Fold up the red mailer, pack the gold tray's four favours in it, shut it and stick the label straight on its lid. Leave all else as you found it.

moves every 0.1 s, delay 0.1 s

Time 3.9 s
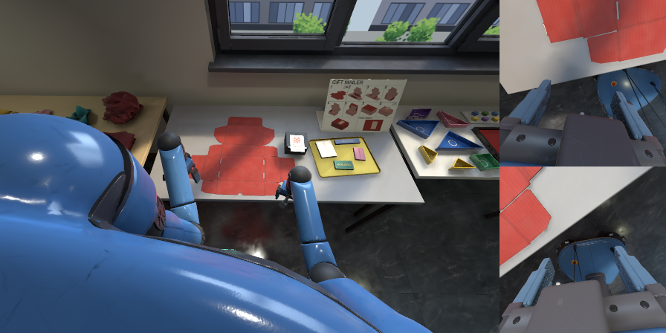C558 R546705325500600500591500458094e554650246 L433687347500600500591500458094e455654274

hold
B501503500
B505511500
B511521500
B516531500
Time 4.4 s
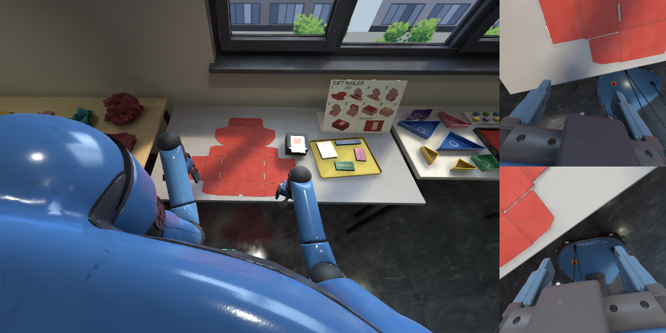C558 R545705326500600501591501458094e552650248 L433686348500600501591501458094e454654276

B520540500
B523547500
B526552500
B527555500
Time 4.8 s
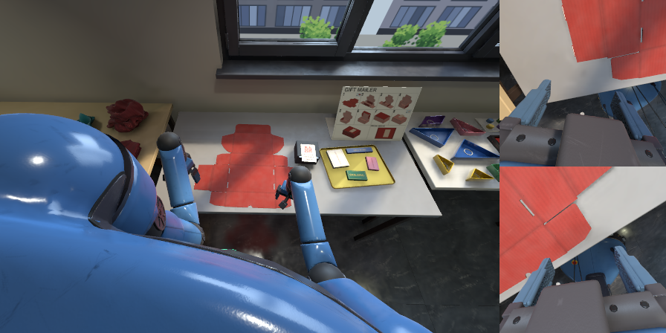C558 R546705325500600500591500458094e556650243 L433687347500600500591500458094e457654271

B528557499
B528557499
B527554500
B524549500
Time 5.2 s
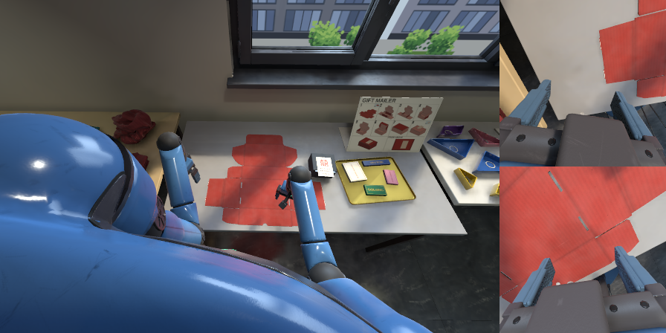C558 R546705325500600500591500458094e556650243 L433687347500600500591500458094e457654272

B521543500
B517535500
B512525500
B508516500
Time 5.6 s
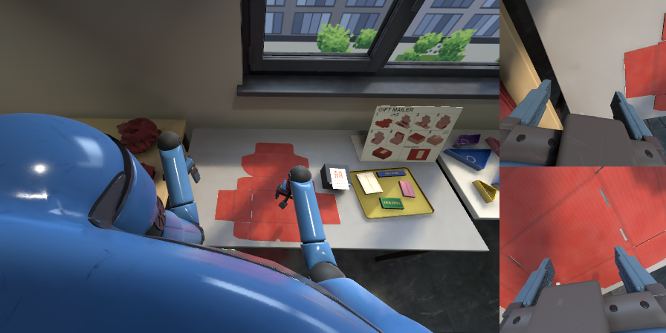C558 R546705325500600500591500458094e555649245 L434687346500600500591500458094e456654273

hold
hold
hold
hold
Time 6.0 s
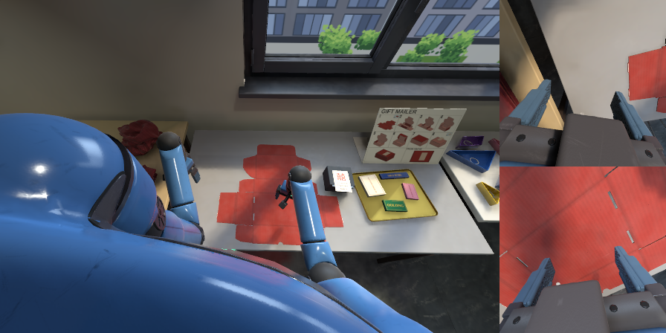C558 R546705325500600500591500458094e553650246 L433687347500600500591500458094e455654275

hold
hold
hold
R500505500e500506500 L500505500e500506500
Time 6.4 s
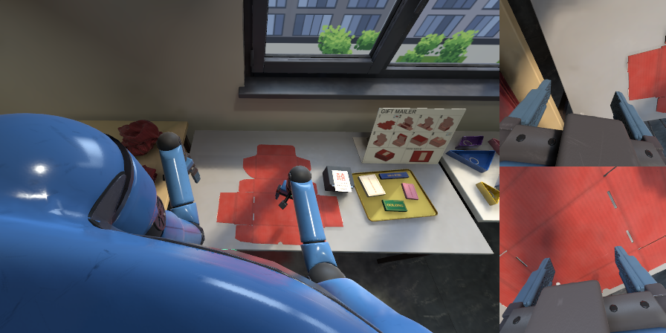C558 R546705325500600500591500458094e554650245 L434687347500600500591500458094e455654274

R501514499e500514500 L501513499e500514500
R501521499e500520500 L501520499e500520499
R500524500e500521500 L500524500e500521499
R499524500e500521500 L499525500e500521499
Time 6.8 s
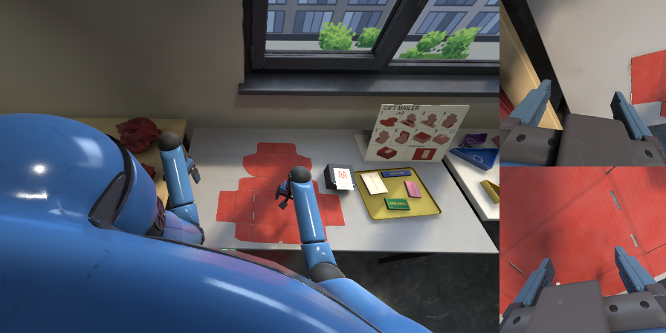C558 R546706325500600500591500458094e554650246 L433688347500600500591500458094e455654274

R499521500e500520500 L500521500e500520500
R500514500e500520500 L500514500e500519502
Re500511500 Le499511502
hold
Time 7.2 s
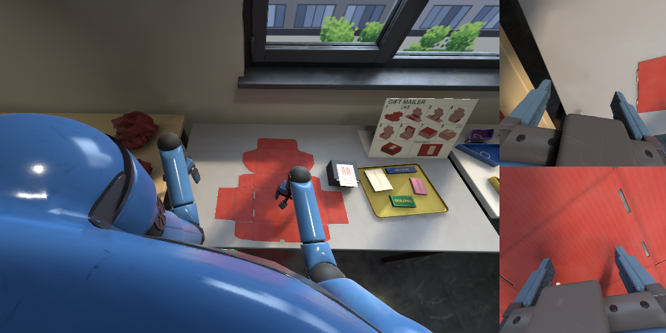C558 R546706325500600500591500458094e554649246 L433687347500600500591500458094e455653274

hold
hold
hold
R502500499501496500500 L512500505500498500500
R503501498501493500500 L524500510500495499500
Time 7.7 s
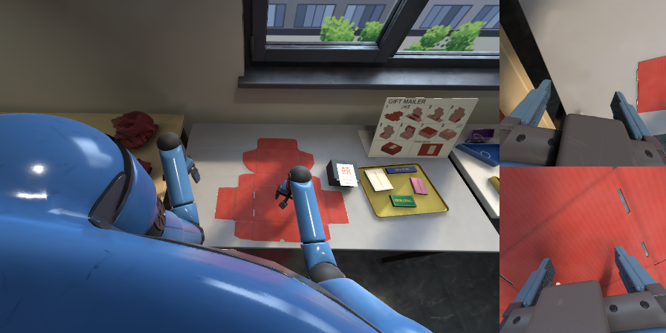C558 R546705325500600500591500458094e554650245 L434687347500600500591500458094e455654275

R504501498501492500500 L528499512500494499500
R504500498502491499500 L529500513500494499492
R504501498502491499500 L530501513500493498500
R503502498501491500500 L529502514500493498500
